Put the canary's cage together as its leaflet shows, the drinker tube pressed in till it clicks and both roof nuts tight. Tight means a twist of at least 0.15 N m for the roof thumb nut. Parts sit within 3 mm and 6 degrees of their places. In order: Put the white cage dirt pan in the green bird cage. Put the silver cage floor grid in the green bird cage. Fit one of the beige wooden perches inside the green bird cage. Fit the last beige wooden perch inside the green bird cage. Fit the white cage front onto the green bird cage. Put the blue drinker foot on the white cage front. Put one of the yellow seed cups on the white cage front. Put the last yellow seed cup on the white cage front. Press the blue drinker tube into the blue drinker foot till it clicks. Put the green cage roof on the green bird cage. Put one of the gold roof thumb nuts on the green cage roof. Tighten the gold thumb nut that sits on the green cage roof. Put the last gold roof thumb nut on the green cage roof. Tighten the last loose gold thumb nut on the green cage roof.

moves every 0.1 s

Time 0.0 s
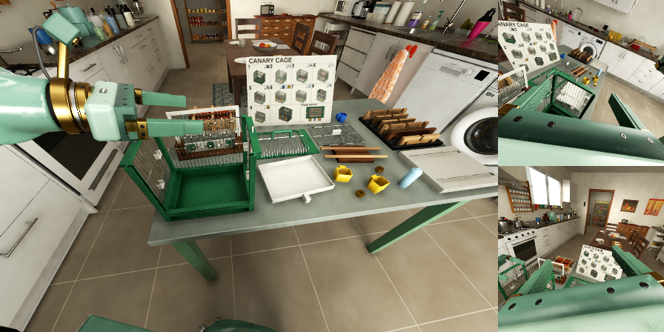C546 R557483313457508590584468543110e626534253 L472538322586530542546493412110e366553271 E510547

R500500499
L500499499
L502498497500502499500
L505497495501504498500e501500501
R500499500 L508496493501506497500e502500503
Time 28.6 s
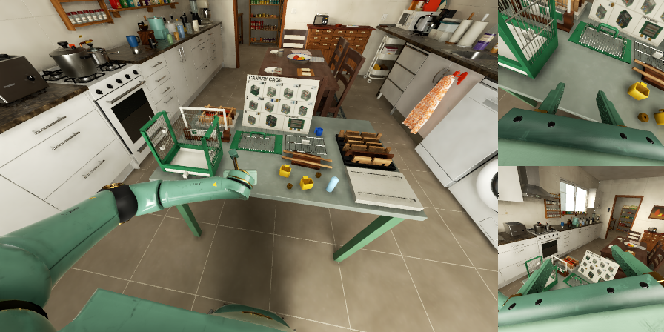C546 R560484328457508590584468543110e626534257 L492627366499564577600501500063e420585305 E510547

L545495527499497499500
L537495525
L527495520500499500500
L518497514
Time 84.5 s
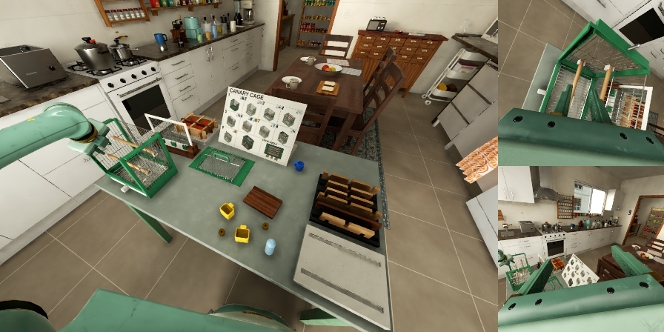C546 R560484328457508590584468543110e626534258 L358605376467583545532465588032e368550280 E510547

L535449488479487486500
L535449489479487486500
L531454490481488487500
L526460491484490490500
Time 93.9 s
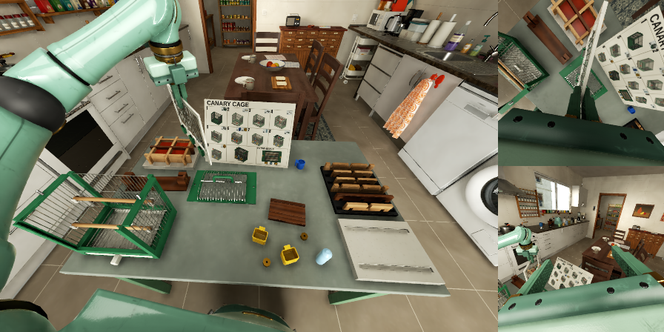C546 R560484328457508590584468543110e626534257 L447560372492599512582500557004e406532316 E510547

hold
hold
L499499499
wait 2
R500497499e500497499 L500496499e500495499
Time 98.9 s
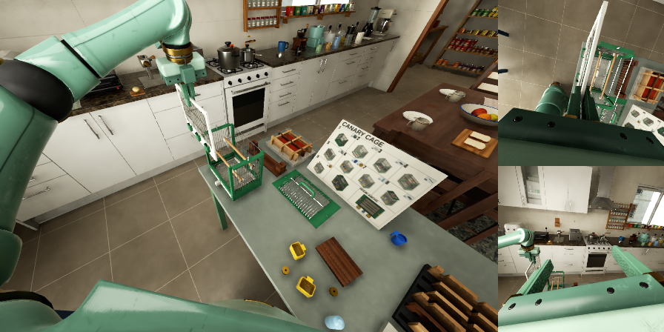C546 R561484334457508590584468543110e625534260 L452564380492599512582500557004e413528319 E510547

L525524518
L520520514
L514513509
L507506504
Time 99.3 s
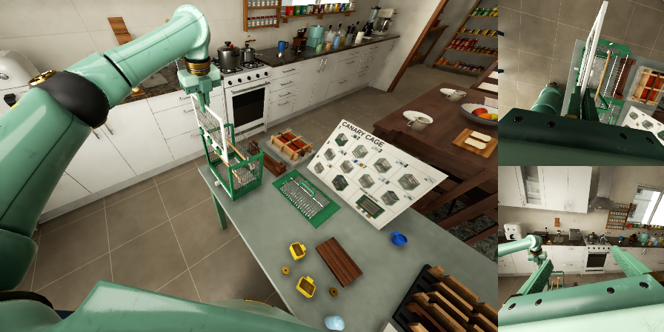C546 R561484334457508590584468543110e625534260 L460572386492599512583500556004e423533322 E510547

hold
hold
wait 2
L500500499
L500502498501501501500
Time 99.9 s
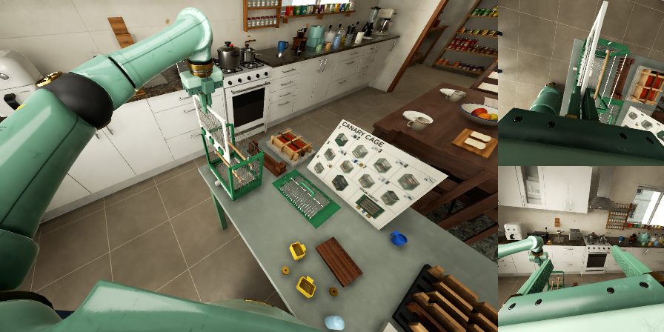C546 R561484334457508590584468543110e625534260 L461573386492599513583500556004e423533322 E510547

L500504498501501502500
L500504498501501502500
L501504498501500502500
L501505498501500501500
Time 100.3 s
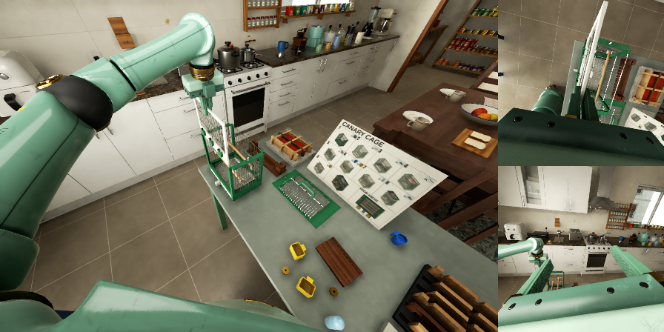C546 R561484334457508590584468543110e625534260 L461575386489598514583501555004e423534322 E510547

L500505499
L500504499
L501503498
L502503497
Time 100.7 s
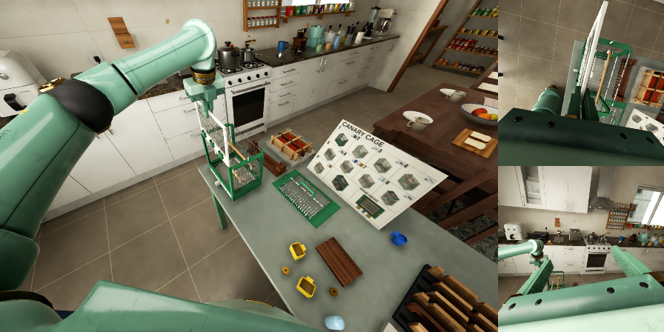C546 R561484334457508590584468543110e625534260 L461577385489598515583501555004e422535322 E510547

L501503497
L500503498
L500504499
L500505500
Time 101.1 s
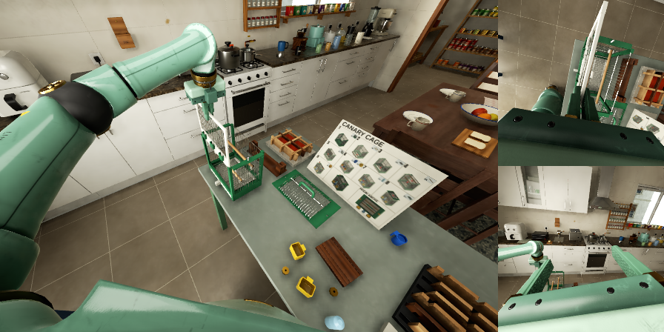C546 R561484334457508590584468543110e625534260 L461579385489598515583501556004e422536322 E510547

L500504500499500499500
hold
hold
hold
hold
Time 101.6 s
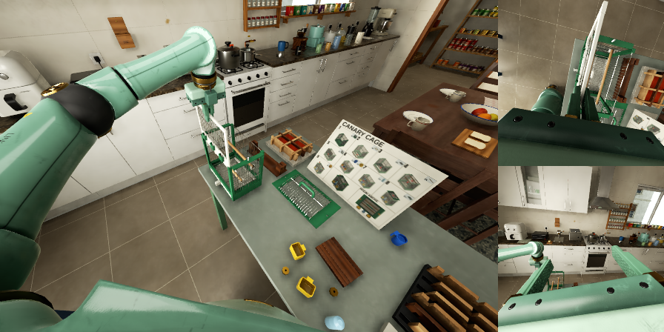C546 R561484334457508590584468543110e625534260 L461580385490598514583501556004e422537322 E510547

hold
L499509500499500499500
L498520502498500499500
L498528503498500499500
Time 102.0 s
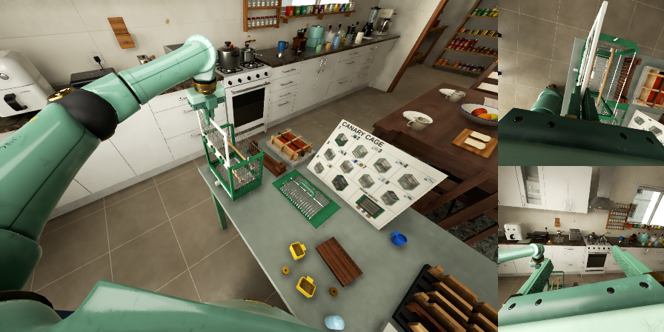C546 R561484334457508590584468543110e625534260 L461585386490599513583501556004e422539322 E510547

L498530502498501499500
L498532501
L498534501
L499536500500500500500
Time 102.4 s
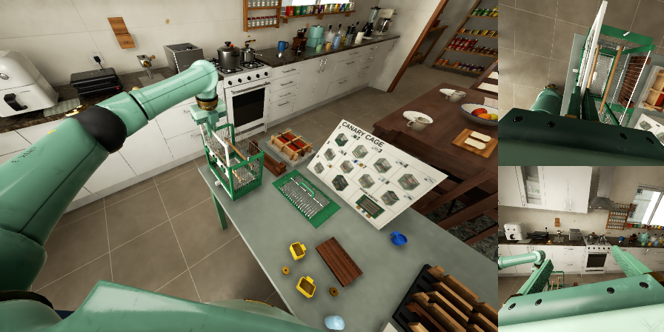C546 R561484334457508590584468543110e625534260 L460599386491599511583501555004e423547322 E510547

L500538500
L500538500
L500537500
L500532499
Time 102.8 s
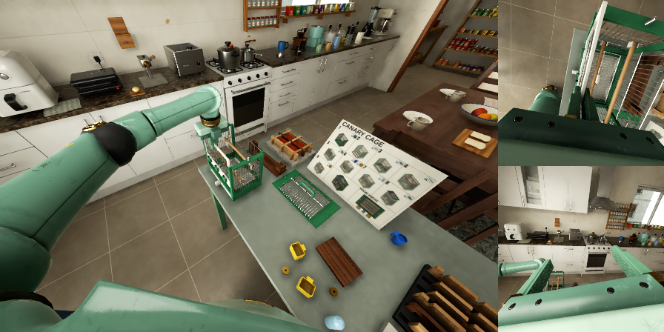C546 R561484334457508590584468543110e625534260 L460614386492599511583501556004e424555321 E510547

L500526499
L500518499
L500513500
hold
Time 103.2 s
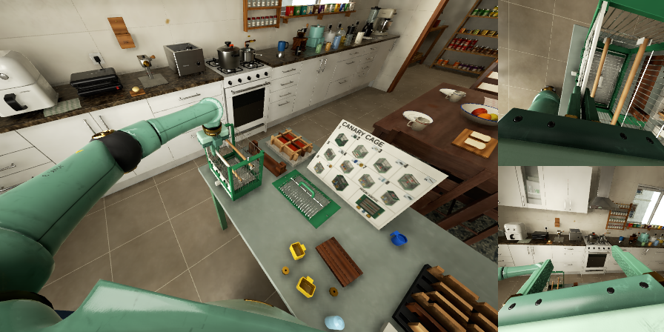C546 R561484334457508590584468543110e625534260 L460623386492599511583501556004e426559320 E510547

L500502500
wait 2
L500501499
L500503499
L500504500
L500499500
hold
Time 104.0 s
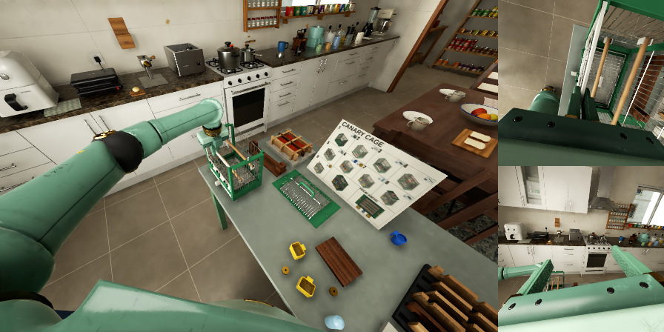C546 R561484334457508590584468543110e625534260 L460623387492599511583501556004e426560320 E510547

hold
hold
hold
hold
E498500
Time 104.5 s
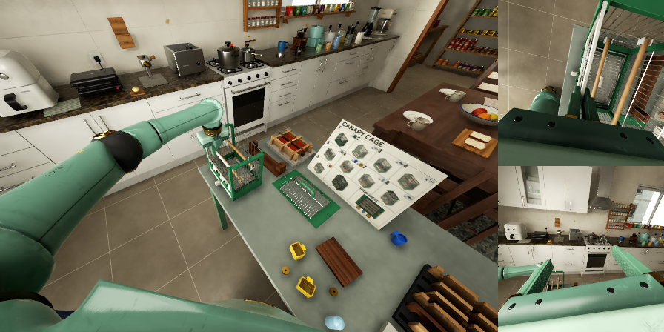C546 R561484334457508590584468543110e625534260 L460623386492599511583501556004e426559320 E510547

E482500
E453501
E418501
E390502
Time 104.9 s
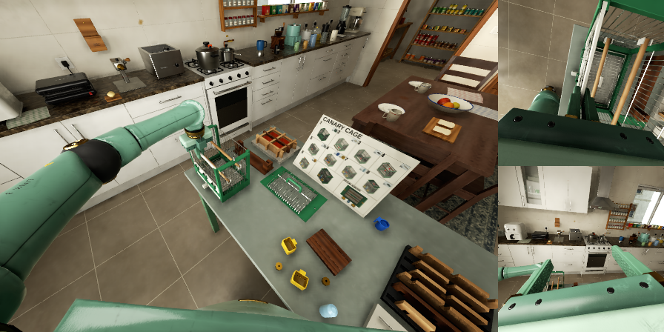C547 R550484340448508585579468552110e622534273 L445623382490599510577501564004e418559313 E504547

E377502
E382502
E405501
E440501
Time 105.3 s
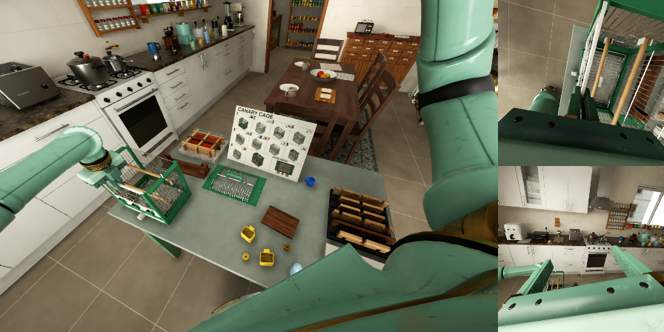C547 R488484352412508546542468585110e584534332 L376623335487599504534501594004e388559261 E473547

hold
hold
hold
hold
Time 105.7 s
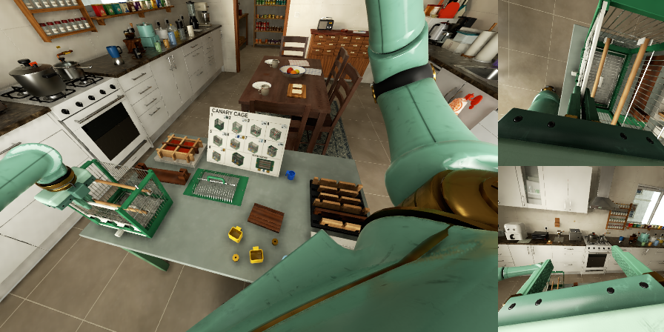C547 R476484351407508537533468589110e573534340 L367623322486599502523501597004e386559250 E467547

hold
hold
L500500500500500500523
hold
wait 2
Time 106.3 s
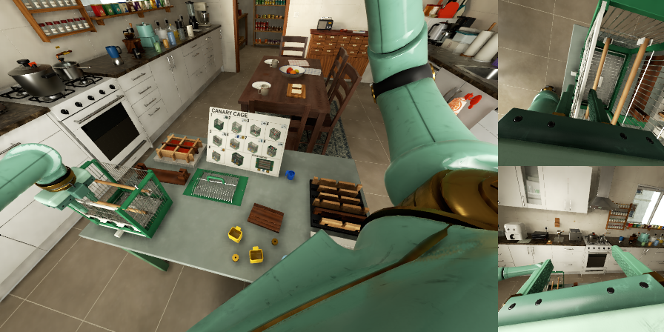C547 R476484351407508537533468589110e573534340 L366623322486599502523501597027e386559250 E467547

L501498499
L502489498
L503477498
L504466499
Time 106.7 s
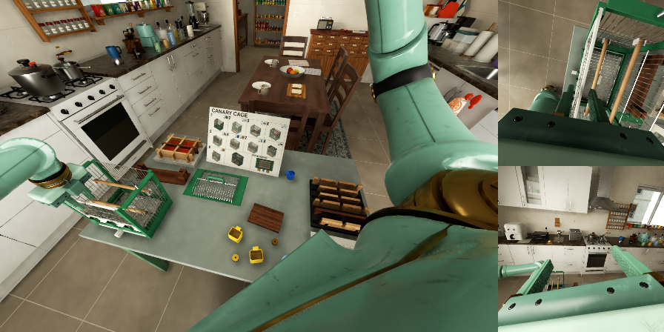C547 R476484351407508537533468589110e573534340 L367617321486599503524501597027e385558249 E467547

L504458499500501501505
L502450499502503507500
L498444500504505515511
L493444501507507523500
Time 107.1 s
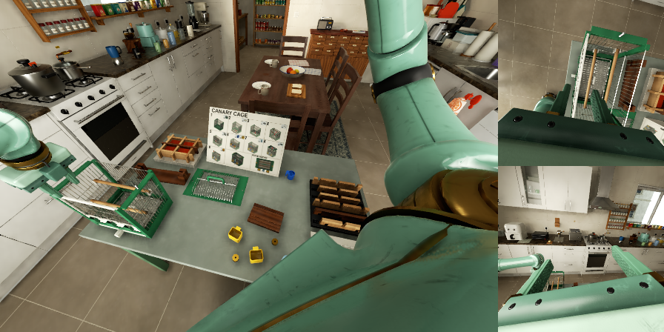C547 R476484351407508537533468589110e573534340 L367596322472596508529500596038e381549246 E467547

L490449503510508528505
L489461503511509530500
L490473504511509530504
L492488503510508525500
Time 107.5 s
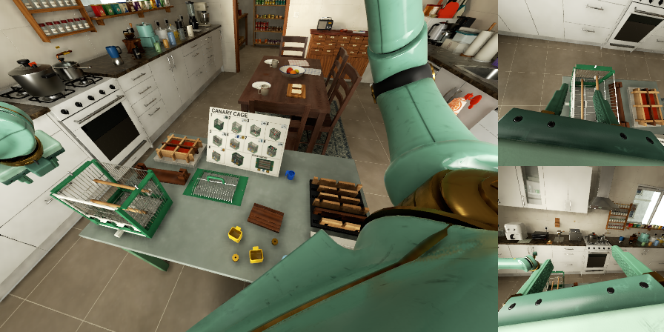C547 R476484351407508537533468589110e573534340 L363582323442577525539500592047e376545240 E467547

L494498503509507520500
L495504502507505515500
L497505501505503510500
L499504500502501505500
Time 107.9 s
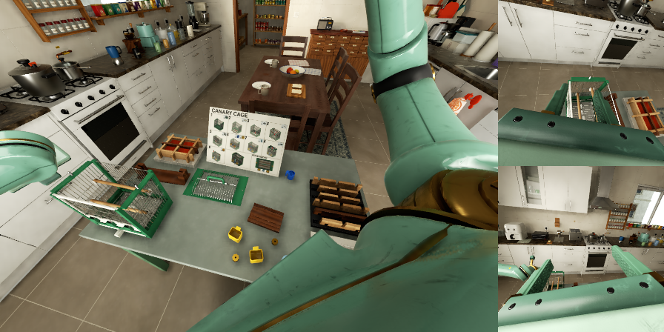C547 R476484351407508537533468589110e573534340 L361582324428558538547500588047e375549236 E467547

L500501500501500502505
L500500500500500501500
hold
hold
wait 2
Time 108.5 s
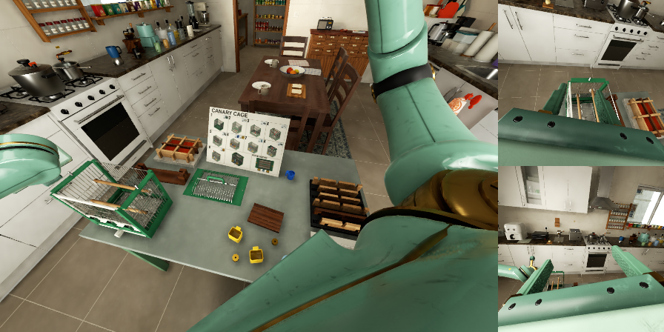C547 R476484351407508537533468589110e573534340 L361583324427557538547500588052e375549236 E467547

R500501498500499500500 L501500499500500500503
R499503497499497500500
R498505495498495501500 L500500499500500500496
R497506493496493502500e504507499 L500499500
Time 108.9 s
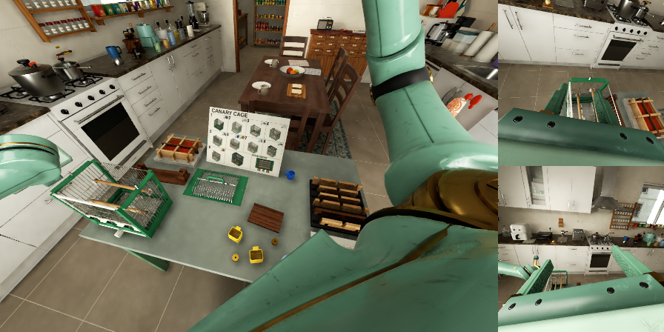C547 R475485350406508532528470591110e574535340 L361583324427557538547500588049e375549236 E467547

R496508491495491502500e503508499
R497509489494490503500e503511499
R497509488493488504500e505513498 Le499496499
R498508487492487505500e507513497
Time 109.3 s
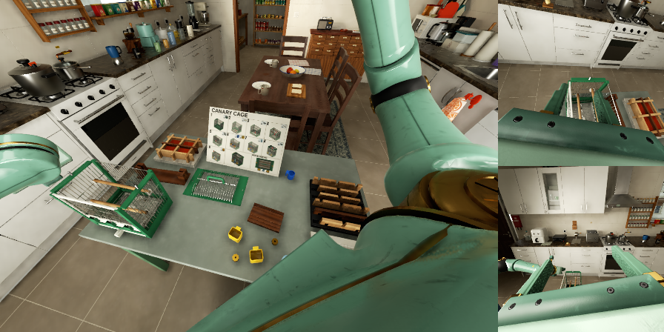C547 R474489345401505516515480597110e575539340 L362583324427557538547500588049e375549236 E467547

R501506486490486507500e508515496
R503505486488486509500e510516495
R505502488487486511500e508518495
R508498492485487513500e509519494
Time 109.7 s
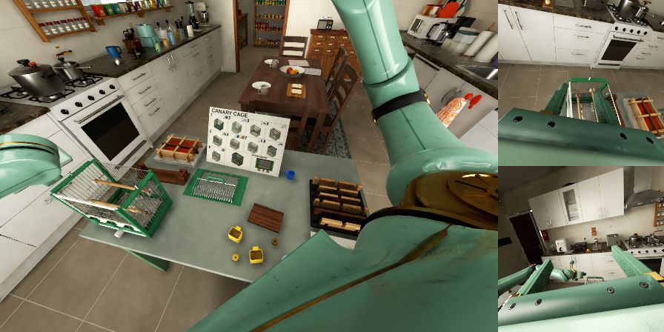C547 R475491340400493497497499600110e579546338 L362583324427557538547500588049e375548236 E467547

R511496496482488515500e511519492
R514493502480490516500e512518491
R517492510477493517500e513517490
R520493519475496518500e515517488
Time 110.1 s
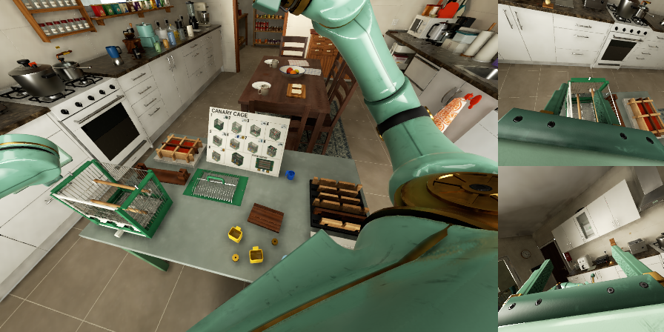C547 R480488341405471490483522596110e584553334 L362583324427557538547500588049e375548236 E467547

R522495528473499518500e515516487
R524499538471502517500e514514487
R525507546468505516500e515513486
R525516553466508514500
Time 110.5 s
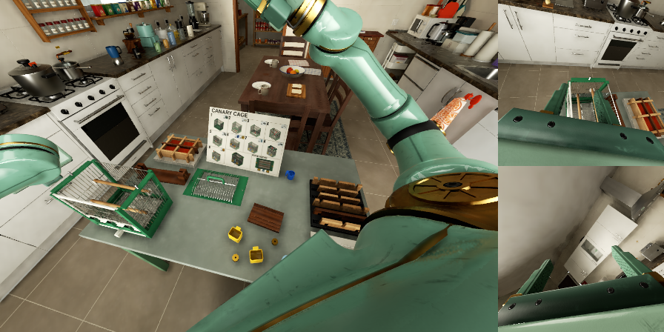C547 R491489359416447514475559577110e591559328 L362583324427557538547500588049e375548236 E467547

R525527558465511510500
R526539559464513507500e515506485
R526552557463515504500e515505485
R524565553463515499500e515503485
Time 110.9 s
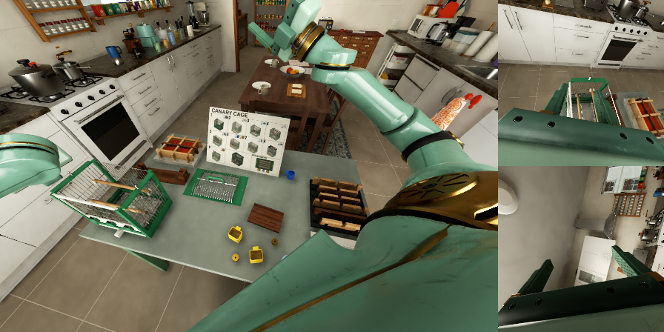C547 R502507383427458554480589542110e598562322 L362582324427557538547500588049e375548236 E467547

R524573545463515496500e515499486
R524581535462514493500e513498487
R524587523462513490500e512497488
R524588511463511488500e512495489
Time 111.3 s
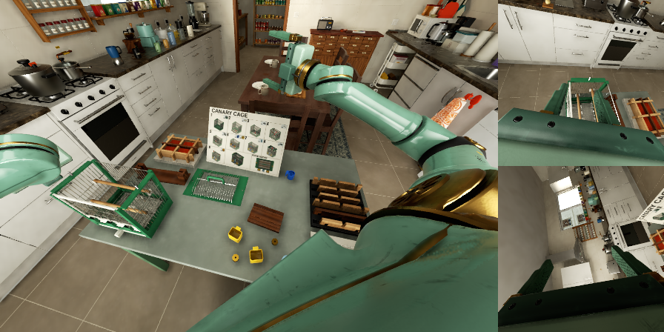C547 R512541396438502579495600493110e603562316 L362583324427557538547500588049e375548236 E467547

R525588500464509487500e510495490
R527586492463508489500e510495490
R533585488460510493500e509496490
R540582486459514498500e509496490
